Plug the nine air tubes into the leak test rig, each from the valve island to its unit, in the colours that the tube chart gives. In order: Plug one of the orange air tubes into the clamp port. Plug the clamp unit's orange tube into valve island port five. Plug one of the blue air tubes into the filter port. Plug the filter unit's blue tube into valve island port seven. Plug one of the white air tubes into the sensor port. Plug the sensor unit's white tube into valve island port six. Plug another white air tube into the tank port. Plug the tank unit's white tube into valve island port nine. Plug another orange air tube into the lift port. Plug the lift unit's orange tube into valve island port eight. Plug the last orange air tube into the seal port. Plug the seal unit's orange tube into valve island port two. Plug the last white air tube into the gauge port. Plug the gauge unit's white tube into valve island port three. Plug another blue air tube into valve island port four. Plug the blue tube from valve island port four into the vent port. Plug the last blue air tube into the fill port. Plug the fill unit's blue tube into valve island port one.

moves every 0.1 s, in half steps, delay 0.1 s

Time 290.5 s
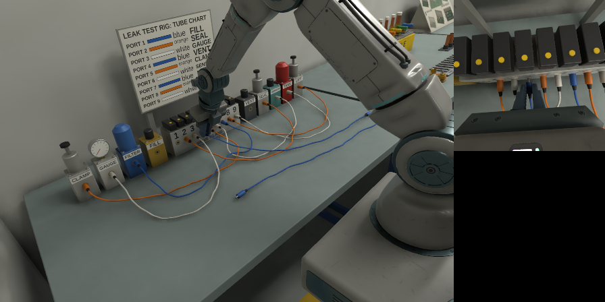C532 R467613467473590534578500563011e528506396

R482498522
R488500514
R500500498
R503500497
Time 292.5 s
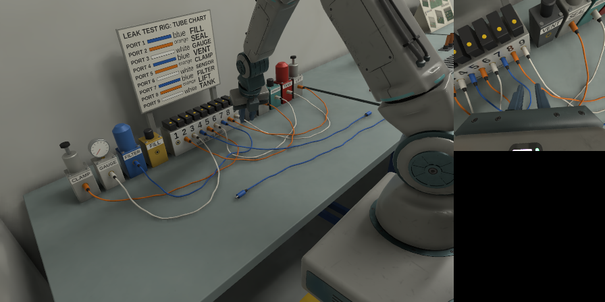C532 R507606471489590542597501524023e538495387

R623496526498542500500
R623496526500542498500
R623496526500542498500
R623496526500542500500
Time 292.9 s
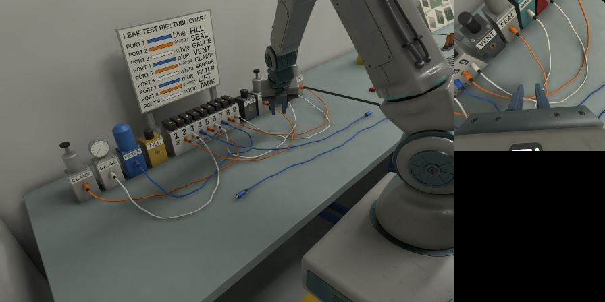C532 R534605477503590543600500493023e542493387

R625496526500542500500
R626496524500542500500
R624496524500542500500
R623498526500542500500
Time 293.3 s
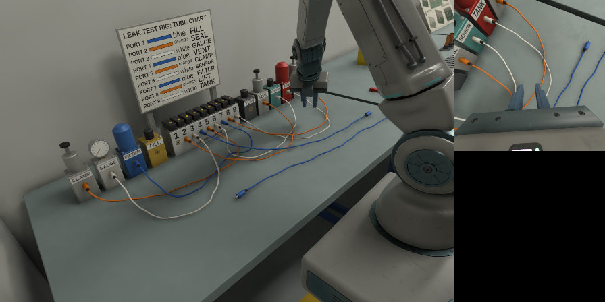C532 R562604482515591540592501462023e545494392

R623498526499542498500
R621496525499542498500
R621500525500542500500
R620506525502538500500
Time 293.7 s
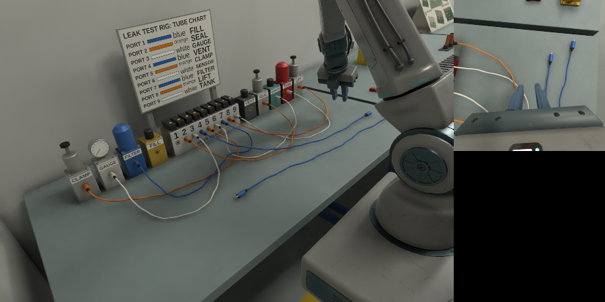C532 R588604487527591532576500435023e548497401

R604526521500530500500
R583550516500520498500
R557560510500510498500
R535552507
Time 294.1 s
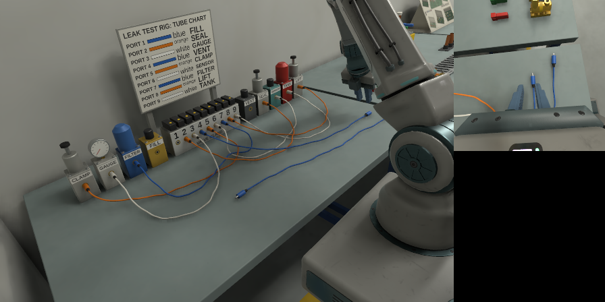C532 R609612491533591526561500421023e554505414

R518534502
R506516499
hold
hold
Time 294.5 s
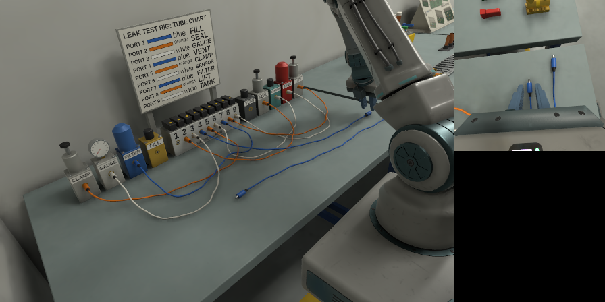C532 R613618491534591526561500421023e557509419

hold
R498516501
R498530501498500500500
R500530502
R500520500
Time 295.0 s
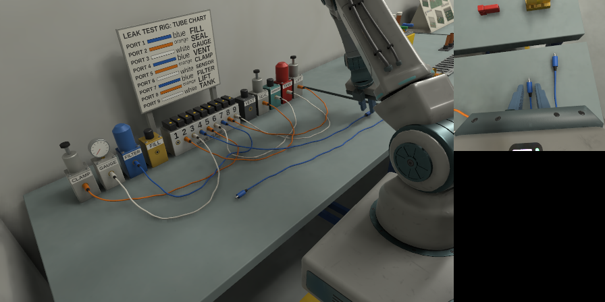C532 R613621492534591526561500421023e557511421

R500510500
R500504500500502500477
R500502500
hold
